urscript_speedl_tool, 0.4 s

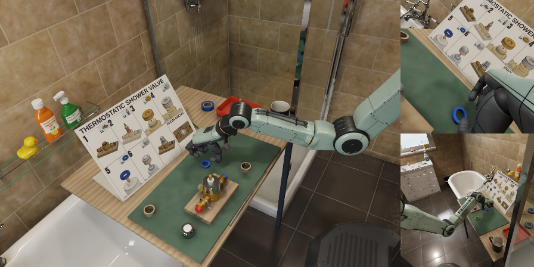R -53 828 816, -4 100 2, -91 -4 41, 25, tips 22 26 128, 22 87 130, 8 52 89, -13 49 80. Camera 1691, -6 65 76, 100 9 0

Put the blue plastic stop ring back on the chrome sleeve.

speedl(in_tool([-0.001, -0.002, 0.003, 0.00, 0.00, 0.00]), a=5)
rq_move(197)
set_thumb([0.000, 0.000, 0.000])
set_index([0.000, 0.000, 0.000])
set_middle([0.000, 0.000, 0.000])
set_ring([0.000, 0.000, 0.000])
